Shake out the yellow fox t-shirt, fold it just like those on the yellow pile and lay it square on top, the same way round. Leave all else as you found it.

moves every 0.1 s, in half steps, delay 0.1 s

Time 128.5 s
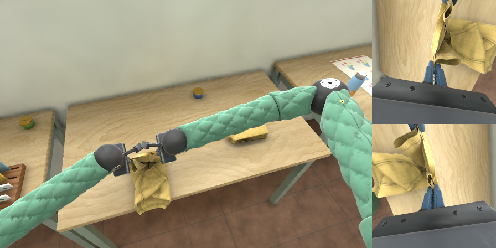C550 R469695372466586537478454586004e610618376 L437697363500588548524547415004e354646246

R520520443515500504500e495534497 L519520445515500504500
R523522446513500504500e497532496 L517520447515500504500
R521530447513500504500 L515528447513502504500
R517534449513500504500 L517534451511502505500
R513540452512500502500 L516538453511500505500
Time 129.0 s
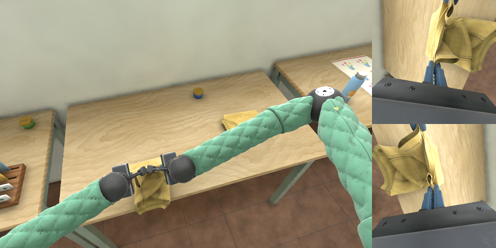C550 R474702358463580547480443580004e611625375 L441704350498581558522557421004e352650235

R512540456511500505500 L516540457513500504500
R513546460511500505500e487546492 L514544458512500502500
R513548464510500503500 L515546460510500503500
R512542468508500503500 L511542466508500503500
R509532477506500501500 L509532477
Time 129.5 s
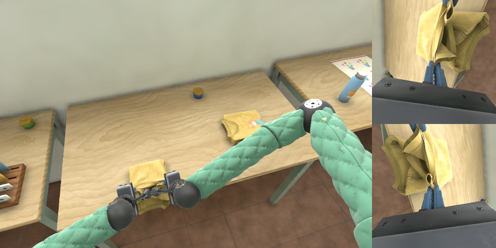C550 R476714348461574554481436574004e608637374 L444716339496575565520565427004e352655226

R507516489504500501500 L505516489502500502500
R503506495
hold
hold
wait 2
B499499500
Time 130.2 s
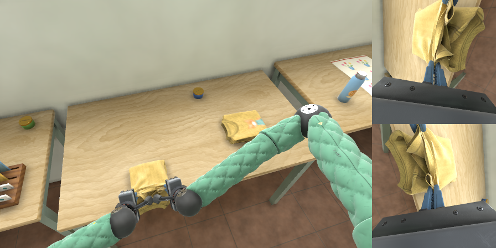C550 R477718346460573556482434573004e607642372 L444719337495574567520566428004e353657224

R500498500 L500498500 B499498501
R498496500 L498498500 B499497502
R496496501 L496496503 B499496502
R496498501500502500500 L496496503 B498495502
R496498501 L494496503 B498493503
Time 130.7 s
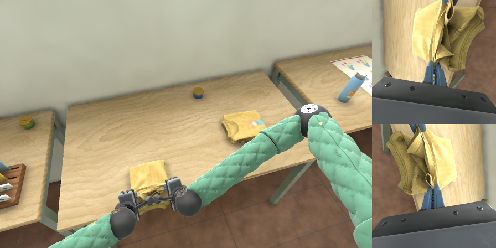C550 R477717346460573556481434573004e607642373 L444719337495574567520566428004e354657222

R494496501 L494498501502502500500 B498492503
R492496503 L492496503 B498492503
R490498503500502500500 L492498503500502500500 B497491504
R488498504 L489496506 B497490505
R490496503500502500500 L489496506500502500500 B497489505
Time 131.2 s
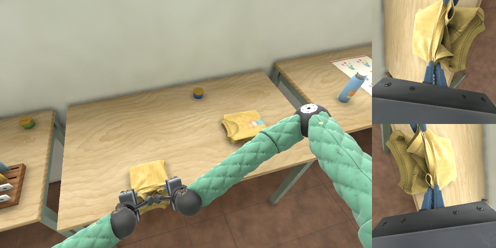C550 R477718346460573556481434573004e607642373 L445719337495574567520566428004e357656219

R490496503500502502500 L487496506 B497488505
R488496504 L487498506500502502500 B496487505
R486498504502502500500 L487498506500502502500 B496487505
R484496504502504500500 L485496506500502500500 B496486506
R484498504e476498501 L483496506500502500500 B496485507
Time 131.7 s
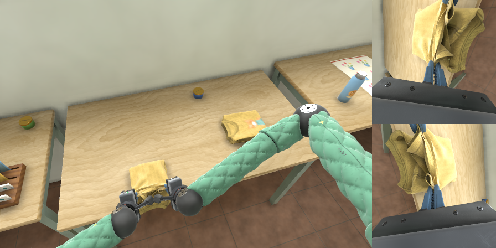C550 R477717346460573556481434573004e607643375 L445719338495574567520566428004e362654215

R484498504500502500500 L483496508500504500500e494484503 B495485507
R484496504500502500500 L485496508 B495485507
R484496504500504500500 L483496508500502500500 B495484507
R485498506 L483498508500502500500 B495483507
R483498506500502502500 L481496509500504500500 B495483507
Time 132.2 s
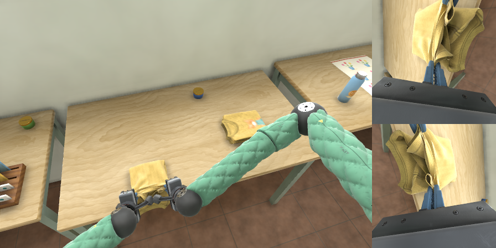C550 R477717346460573556481434573004e606643376 L445719337495574567520566428004e369650209

R480496505500502502500 L481496509 B495483507
R480496505500504500500 L481498509502504502500 B495483507
R481496507 L481498509 B495482508
R483496506500504500500 L481498509500502500500 B495482508
R483496506 L481496509500502500500 B495483508
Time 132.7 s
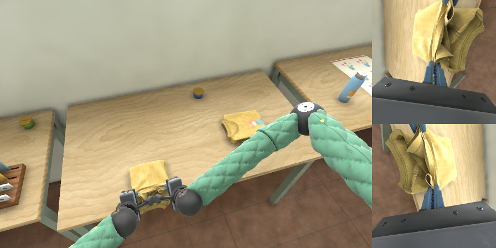C550 R477718346460573556481434573004e606644377 L445719338495574567520567428004e378647203

R482498504 L481496509500504500500 B495483507
R480498505502502500500 L479496507 B495482507
R483496506502504502500 L481496509500504500500 B495483508
R485496506500504502500 L483496508 B495483508
R482496504 L481498509 B495483507
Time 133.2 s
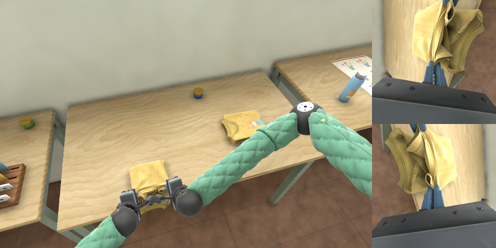C550 R478718346460573556481434573004e606644378 L445719337495574567520566428004e386645198

R482496504500502500500 L483498508500502500500 B495484507
R485496506 L483496508500504500500 B495484507
R484496504500504500500 L483496506 B495484507
R486496504 L485496508500502502500 B496485506
R486496504 L485496508500502502500 B496486506
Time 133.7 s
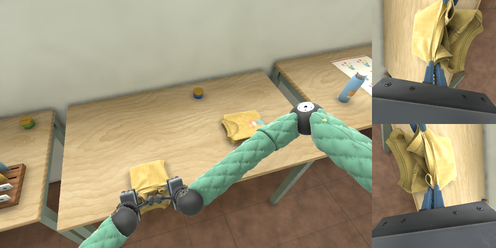C550 R478718346460573555481434573004e607645379 L446719337495574567520566428004e395643193

R487498506500502500500 L487496508 B496487506
R486498504 L487496506502502500500 B496487506
R488498504502502500500 L489496506 B496488505
R490496503502502500500e481498495 L488498504500502500500 B497489505
R492496503500502502500e483500494 L491496505 B497490504
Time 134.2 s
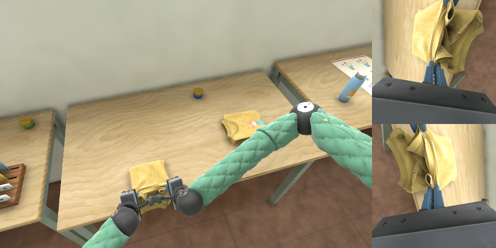C550 R478718346460573555481434573004e607645379 L446719337494574567520567428004e402642190

R490496501 L491496505500502500500 B497491504
R492498503500502500500 L493498505500502500500 B497491504
R494494501 L492496501 B498492503
R494496503 L494496501 B498493503
R496498503 L496496503 B499495502
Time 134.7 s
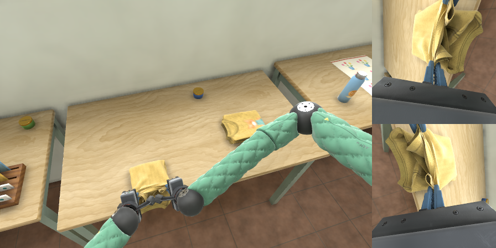C550 R478718346460573556481434573004e607645379 L446719337495574567520566428004e407641189

R496498501 L496496503500502500500 B499496502
B499497502
R500496500 L500496500 B499497501
hold
hold
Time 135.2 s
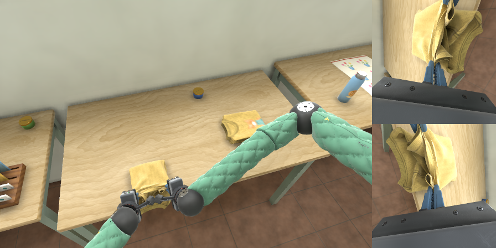C550 R478718346460573555481434573004e607645379 L446719337495574567520566428004e409641188

R502496500500502500500
hold
hold
hold
hold
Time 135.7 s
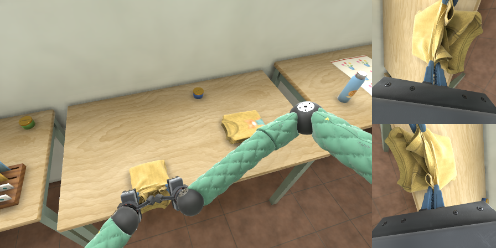C550 R478718346460573556481434573004e607645379 L446719338495574567520566428004e409641188

R501498494504500501500 L501496496504500501500
R499500490508502503500 L501498490508502503500
R498502484514502502500 L498500484514502502500
R499504480518504501500e454488486 L498502482519504503500
R501508480521504503500e441468486 L500504484521504503500
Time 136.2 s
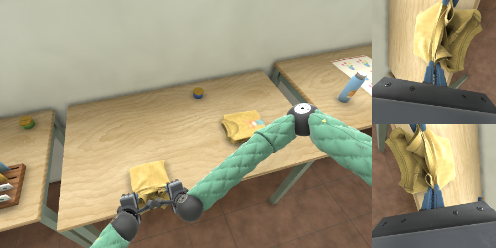C550 R478718344460569561483429568004e605646378 L446719336495569572519571432004e410641185

R500508484521502505500e437458485 L502506486521502503500
R502512488519502503500e441462484 L504510487521500505500
R505512489519502505500e447476481 L506512487519500507500
R507512491515500504500e455480482 L507510489515500506500
R507508493510500503500e462476485 L505506493510500503500
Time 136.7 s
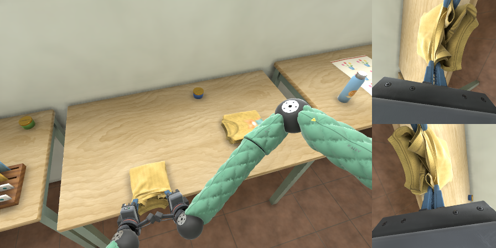C550 R478722341459555573487418555004e591637375 L446723333493556583514582445004e412645177

Re472482490 L505502495506500501500
hold
L502496500
hold
hold
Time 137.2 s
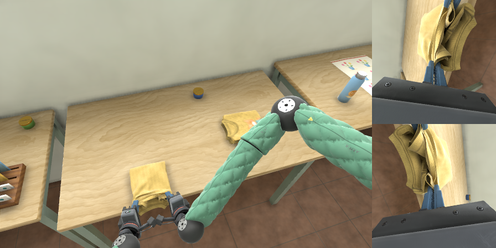C550 R478723340459553574487416553004e586633373 L446723332493553585514585448004e413648175

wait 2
R502494502500500500515 L502492502500500500514
R501490504500500500522 L501488504500500500522
R501486506 L499486506
R501486506 L499488506
L501490504
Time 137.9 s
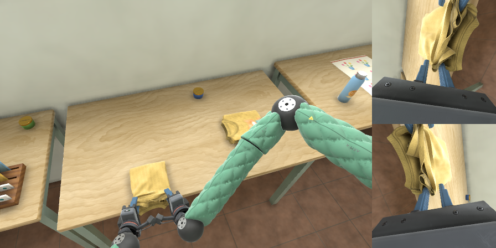C550 R478722341459553574487416553026e587632374 L446722333493553585514584448026e413647175

R504494499500500502505 L502494498500500502504
R509492489502500502500 L506494485
R513488476502502500514 L510490472502502500514
R517488459504504499500e476506485 L512488458504504499500
R517490449506504499525e454488476 L513490450506504499525
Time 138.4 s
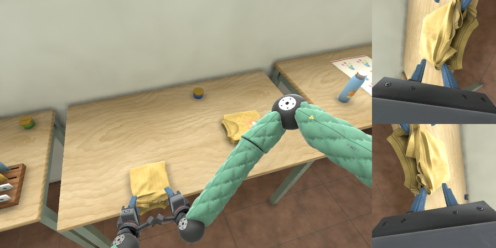C550 R479720339459552575488416552045e586631374 L446721331493553585513585449044e413646173

R517494449508504499500e439474468 L511496448508506499500
R512498458508506499529e435468465 L510502456508506499529
R508512473508506499500e449490469 L504512471508506499500
R502520488506504499515 L500522486506504499516
R501524496504504499500 L497526494504502501500
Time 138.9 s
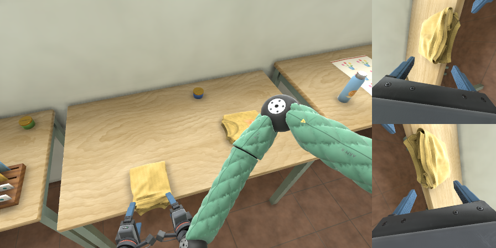C550 R482721328462548579489413547094e574626367 L448721320498547588512588453093e415642164

R502520500 L498520498504500501500
R502510498502500502500 L500510498
hold
L502498498
hold
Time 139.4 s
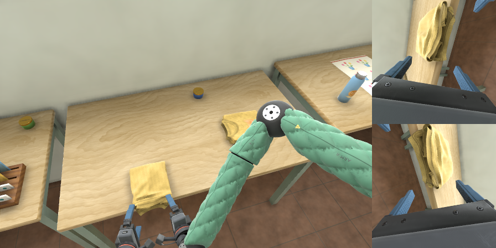C550 R481725328463546581490411545105e572630365 L447726320498545589512589456105e416645162

hold
hold
R502498502 L502496500
L502496502
hold
hold
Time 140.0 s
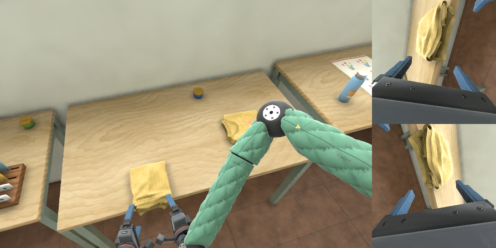C550 R481725328463546581490411545105e572630365 L446726320498545589512589456105e416646162

hold
R501498504 L503500504
R499502510 L503506510
R498506516 L502512518
R497508521 L501514522
R495506523 L502512526
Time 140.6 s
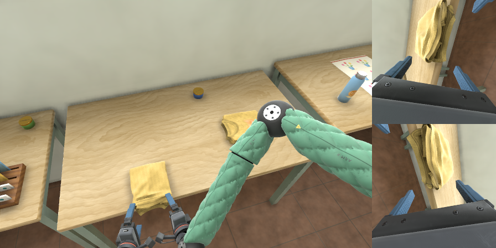C550 R481726330463546581490411545105e572630366 L447728322498545589512589456105e416648164

R493504523 L502508526
R491500525 L502502526
R491496525 L502498526
R490496528 L500496530
R490496528 L500494532
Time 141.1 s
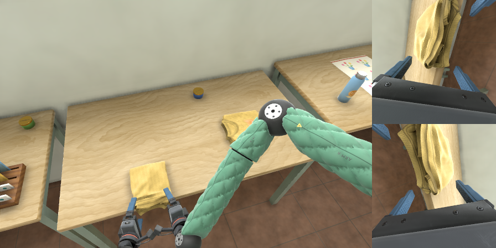C550 R478728337463546581490411545105e574630367 L446730329498545589512589456105e416653170

R493494523 L500494526
R496492515 L501492518
R499484508500500500500 L501480510
R501476504 L501468506
R502468502 L500462502
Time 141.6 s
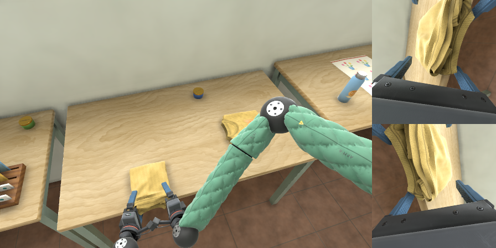C550 R476727342463546581490411545105e575628368 L446729335498545589512589456105e416654175

R502468502 L500464500
R503468504 L500466502
R501472504 L501468504
R497480510 L501478510
R496490515 L502492516
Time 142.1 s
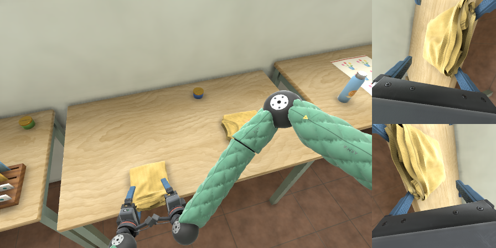C550 R476719343463546581490411545105e576623369 L445720336498545589512589456105e414649175

R497494519 L503496520
R496496517 L502496518
R499498510 L503496510
hold
hold
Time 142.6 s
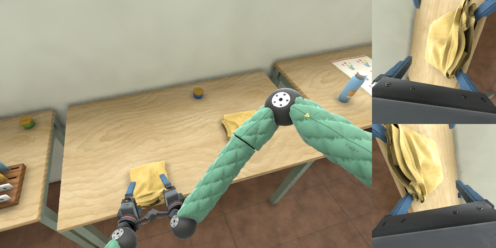C550 R474719347463546581490411545105e577622370 L445720340498545589512589456105e414650178

hold
R502496500
hold
R502498500500500500483 L502498500500500500482
R503502495 L502502498
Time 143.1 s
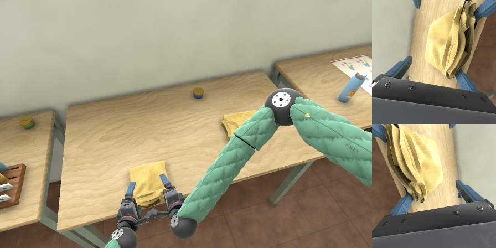C550 R475719347463546581490411545105e578622370 L445720340498545589512589456105e414650178

R505506493500500500465 L503506495500500500464
R505510491 L503510494
R503512492500500500475 L503512492500500500479
R503514492 L505514489
R505514491500500500485 L505514489500500502485
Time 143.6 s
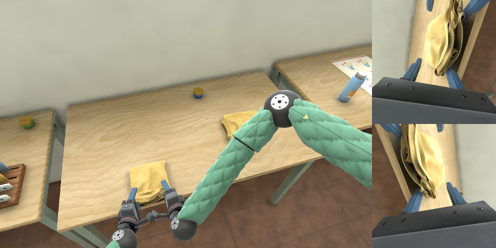C550 R475721346463546581490412545053e577624370 L446722339499545589512589456053e414651177

R507512491e488514489 L505514491e503510506
R507512491500500500486 L505514491500500500486
R505510493 L503510492
R503512494500500500490 L505512491500500500490
R503508494 L503508494500500500490
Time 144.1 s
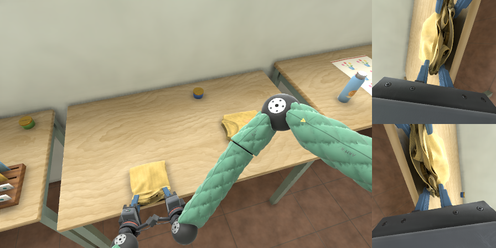C550 R476725344464546581490412546024e575626368 L446726337499545589512589456024e415653176

R503506494500500502493 L505508495500500500493
R503506495500500502493 L505506495500500500493
R504504497 L505504495500500500493
R504502497
R504500497 L502498498
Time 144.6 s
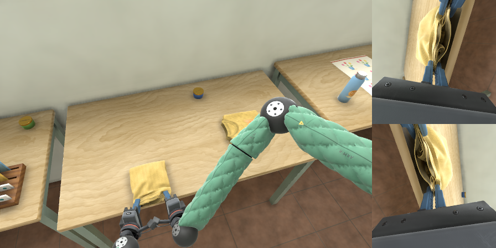C550 R476728343463546581490411545008e575628368 L447729336499545589512589456007e416654175

hold
hold
hold
hold
R502480502496500499500 L502480502496500499500
R501460506489500495500 L501460506490500497500
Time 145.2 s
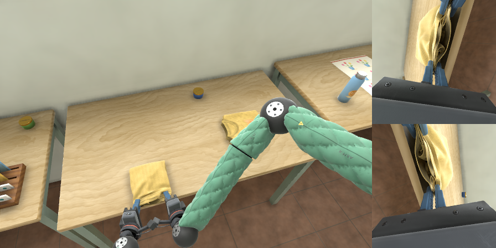C550 R476728342463546581490412546008e575629367 L446729336499545589512589455007e416654175

R500440514483500494500 L498438512483500496500e474442532
R501434520479500493500 L496432517479500495500e476444532
R497432521475500493500 L499432520475500493500e482460533
R493432523473500494500 L495436523473500492500e485468536
R493438523473500492500 L495442523473502492500e486472542
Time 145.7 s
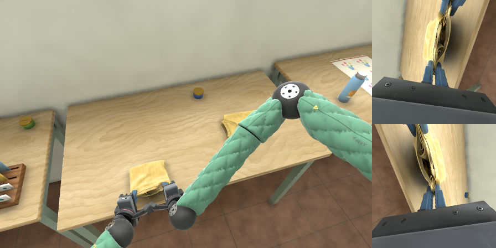C550 R475713346466561571485422560008e583618374 L445714340501560580516579441007e411642181

R493442525475500491500 L493442525473502492500
R492444529475500491500 L494444529473500492500
R490448532473500494500 L495446533473500492500
R491450538473500494500 L495448537473500492500
R493450537473500492500 L493450537473500492500
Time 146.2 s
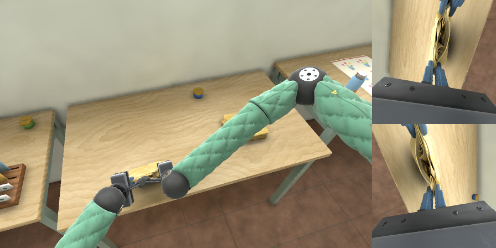C550 R472699354471578555481439577007e593608379 L443701347506577564520562424007e408635192

R494454541473500492500 L493454539473500492500
R493458539473500492500 L491456540473500492500
R490460544473500492500e511494505 L490458544473500492500e498500557
R488460544473500492500 L489460548473500492500e505496596
R490462546473500494500 L491464548473500492500e508494600
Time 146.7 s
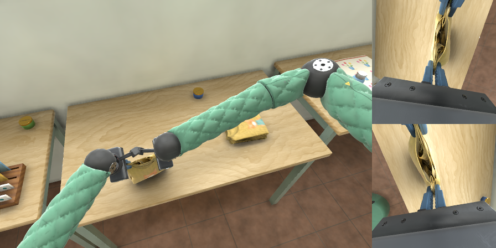C550 R469688366478591534477461589007e601604382 L440690357513589544524540412007e407632209

R497462549475498493500 L497460549473498494500e510492604
R503454554475494493500 L507452548475494493500e514490601
R511450551477490493500 L516446544477490493500e515486595
R522446556479488491500 L526444543479488493500
R530448554481488491500 L534450538479488493500
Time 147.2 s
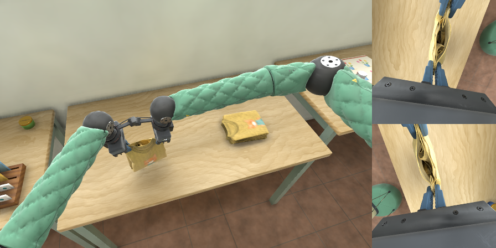C550 R469677379483598512471483594007e606603384 L441679370518596524531518406007e409628231

R534452556483486492500 L539456537483484492500
R539464551485482496500 L545464534487480494500
R552472551489478495500 L559470532491478495500
R561476550494476497500 L571474531492478497500e523496565
R569480547495476497500 L581478529494476499500e525498565
